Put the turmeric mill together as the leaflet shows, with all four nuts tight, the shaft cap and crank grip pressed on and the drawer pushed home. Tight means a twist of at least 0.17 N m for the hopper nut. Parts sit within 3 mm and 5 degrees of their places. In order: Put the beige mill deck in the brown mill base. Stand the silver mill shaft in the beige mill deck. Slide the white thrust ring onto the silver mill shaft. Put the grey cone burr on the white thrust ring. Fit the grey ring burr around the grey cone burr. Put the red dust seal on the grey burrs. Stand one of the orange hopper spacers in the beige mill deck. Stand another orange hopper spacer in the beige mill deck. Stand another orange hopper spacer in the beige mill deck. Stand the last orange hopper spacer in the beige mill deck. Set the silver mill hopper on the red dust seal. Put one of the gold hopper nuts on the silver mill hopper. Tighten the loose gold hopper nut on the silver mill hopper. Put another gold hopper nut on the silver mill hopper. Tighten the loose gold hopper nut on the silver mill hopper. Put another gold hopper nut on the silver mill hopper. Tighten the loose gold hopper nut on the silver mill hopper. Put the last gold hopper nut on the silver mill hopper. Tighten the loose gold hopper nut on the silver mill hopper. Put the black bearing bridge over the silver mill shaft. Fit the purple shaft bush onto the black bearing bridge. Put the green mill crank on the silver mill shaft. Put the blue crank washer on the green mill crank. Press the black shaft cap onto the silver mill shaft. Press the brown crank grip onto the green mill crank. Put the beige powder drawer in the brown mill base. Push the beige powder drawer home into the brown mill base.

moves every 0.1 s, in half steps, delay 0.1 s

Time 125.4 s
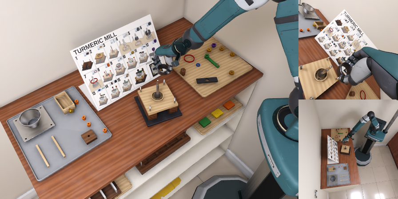C551 R510702452500600501423500564038t516522624i522577625m504573626e575579402

R473546464498492501500
R486556485
R495554494
R498546496
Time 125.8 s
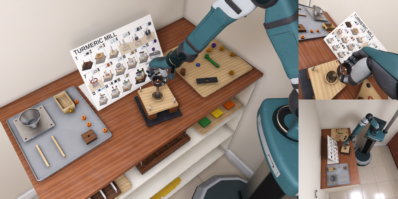C551 R506713447500600500421500561038t516522624i522577625m504573626e568585405

R501536497
R502528499
R500520500
R500512500
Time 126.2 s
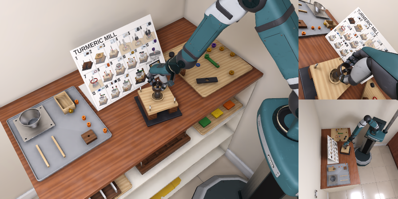C551 R506720447500600500421500561038t516522624i522577625m504573626e564589407

R500504500
hold
hold
R501502502
R501504502
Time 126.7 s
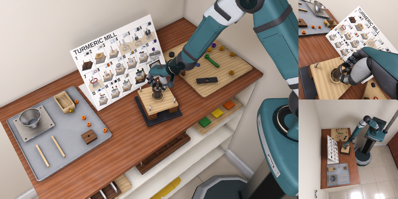C551 R506720447500600500421500561038t516522624i522577625m504573626e564590408

R501508502
R500510500
R500510500
R500510500
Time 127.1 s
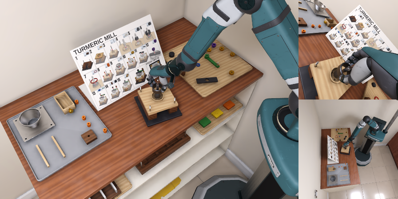C551 R506722447500600500421500561038t516522624i522577625m504573626e563591409

R502510499
R502510499
R500510500
R500512500t501515497i498494500m501491498
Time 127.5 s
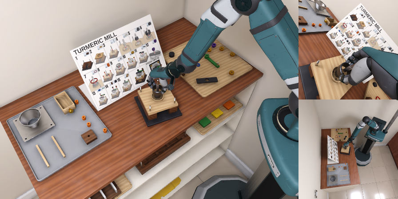C551 R507725447500600500421500561038t516522624i522577625m504573626e561593410

R500510500
R500508500
R500506500
R502506499
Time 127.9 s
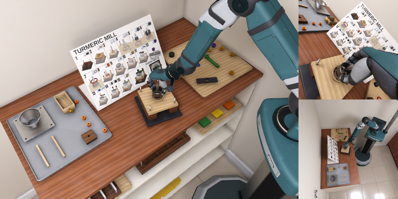C551 R506727447500600500421500561038t516522624i520577626m504573626e560594411

R502504499
R500504500
hold
R500502500
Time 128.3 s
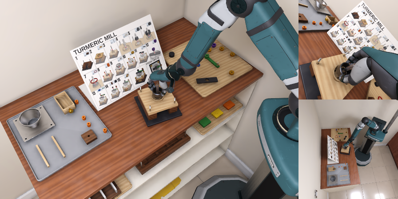C551 R507728447500600500421500561038t516522624i520577626m504573626e560595411

R500502500
hold
hold
hold
R500500500
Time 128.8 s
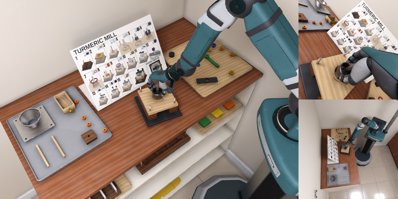C551 R506729447500600500421500561038t516522624i520577626m504573626e560595411

R500502500
hold
R502502499t499515497i500493499m501491497
R502504499
hold
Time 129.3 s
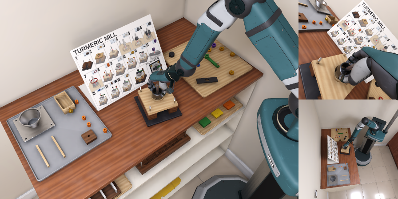C551 R507729447500600500421500561038t516522624i520577626m504573626e559596411

R500502500
R500502500
R500502500
R500502500
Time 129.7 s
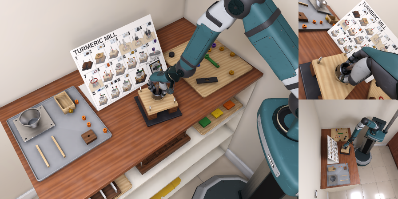C551 R507730447500600500421500561038t516522624i520577626m504573626e559596412

R500502500
R500502500
R500502500
R500504500
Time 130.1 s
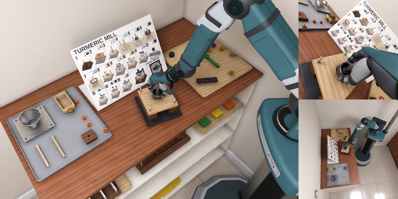C551 R507731447500600500421500561038t516522624i520577626m504573626e558597412

hold
R500502500
R500502500
R500504500
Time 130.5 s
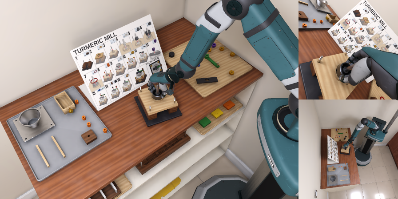C551 R507732447500600500421500561038t516522624i520577626m504573626e558597412

hold
R500498500
hold
hold
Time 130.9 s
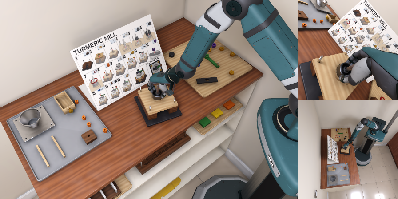C551 R507732447500600500421500561038t516522624i520577626m504573626e558597412

hold
R500500500
hold
hold
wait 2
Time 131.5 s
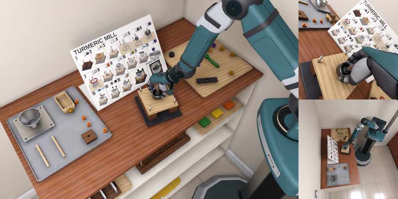C551 R507732447500600500421500561038t516522624i520577626m504573626e558597412

R500498500
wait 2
R500500500t500513497i500495499m500492497
Rt500505499i500498500m500497499
Rt500499500i500501500m500501500
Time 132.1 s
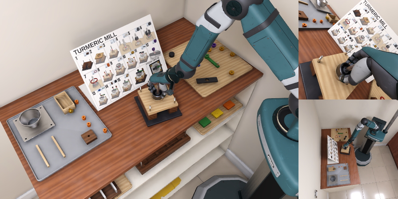C551 R507732447500600500421500561038t516522624i521577625m504573626e558597412

Rt500497500i500503500m500503500
Rt500496500i500505500m500505500
Rt500493500i500506500m500508500
Ri500504500m500506499
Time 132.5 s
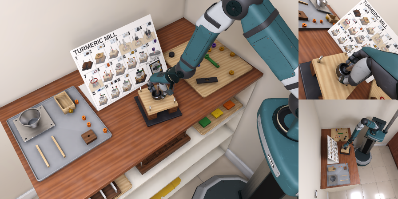C551 R507732447500600500421500561048t516517624i521582626m504579626e558597412

Ri500499500m500503499
Rt500496500i501500500m500502500
Rt500496500i500501500m500502500
hold
hold
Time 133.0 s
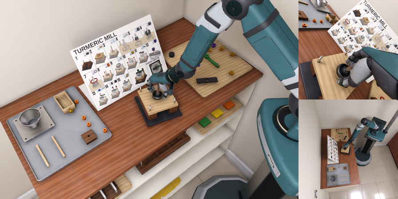C551 R507732447500600500421500561057t515511624i521583626m504583625e558597412

Rt500498500i500502500m500502500
R500496500
R500492500
R500482500
R500472500
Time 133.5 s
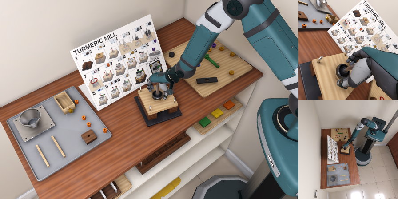C551 R507730447500600500421500561062t515509624i521585626m504585625e559596412

R502458499
R502444499
R500432500
R500428500
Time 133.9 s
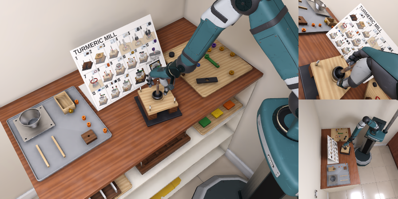C551 R507720447500600500421500561062t515509624i521585626m504585625e565588407

R500434500
R500444500
R500458500
R498472501
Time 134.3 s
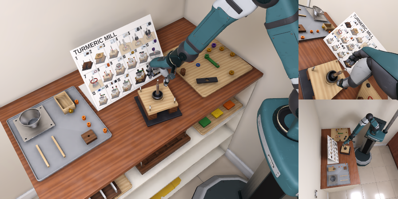C551 R507707447500600500421500561062t515509624i521585626m504585625e572581402

R498486501
hold
R500498500
hold
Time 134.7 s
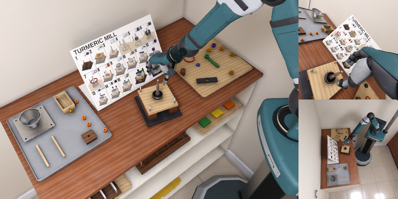C551 R507704447500600500421500561062t515509624i521585626m504585625e573580401

hold
Rt500498500i500502500m500497499
Rt500493501i498508501m500483492
Rt500486500i496512500m501467476
Rt500484499i495516498m502465460
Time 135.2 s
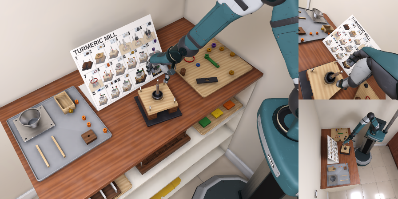C551 R507704447500600500421500561064t515502625i519593626m504568617e573580401

Rt500486498i496512498m502476459
Ri498508498m502490472
hold
Rm500499496
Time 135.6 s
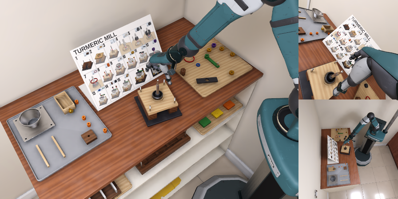C551 R507704447500600500421500561071t515488623i515605624m506544576e573580401

hold
hold
R506500508500502500500
R515500517500504500500t500502501i500498501
R524502531500508500500
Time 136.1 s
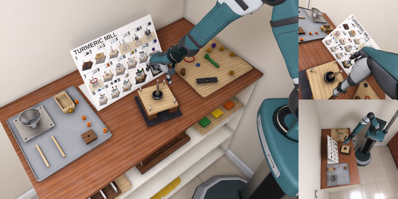C551 R508704449500600500422500562071t515488623i515605624m506544575e573580402

R534502541500512500500t500504501i500496501
R545504556500516500500i500493502m500500499
R554508569500518500500t500504501i500497501
R556516577500520500500t500504501i500496501
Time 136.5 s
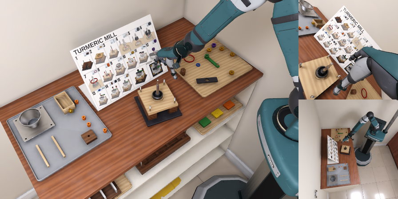C551 R517705460500600500429500570065t515492624i516599626m506544574e576581406

R553524581500520500500t500508502i500492501m500500497
R549532581502518499500t500501500i499500500m500500501
R546536580502516499500t500505501i500497501m500500499
R546538580502516499500t500499499i500501499m500500502
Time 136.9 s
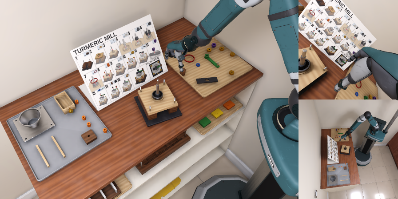C551 R526712476500600500439500579058t515497625i515597626m506544573e577586416

R547538582500518500500t500501499i500499499
R545540582500518500500i500502499
R543540583502516499500t500502499i500498498
R543540582503514501500t500503500
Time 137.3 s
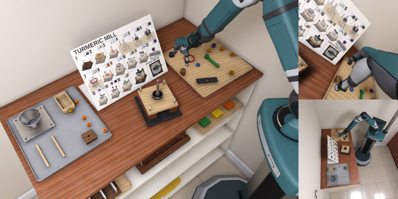C551 R535720493500600499450501586055t515499625i515593627m506544574e578595428

R543540579503514501500t500504500i500497498
R545538578502514499500t500505498i500500499
R546538580500514500500t500504500i500499500
R542542575500512500500t500508500i500493500m500500498
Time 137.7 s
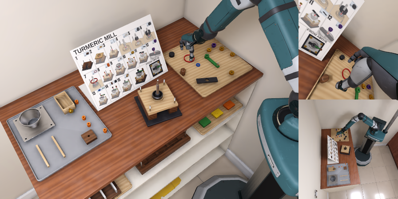C551 R544729510500600499459501591048t515504624i515590625m506544574e581605438

R535546572502510499500t500501498i500497495m500499500
R527546558503508501500t500502498i500499499
R519546547503506501500t500504500i500498501m500500499
R511542535t500500497i500501498m500501500
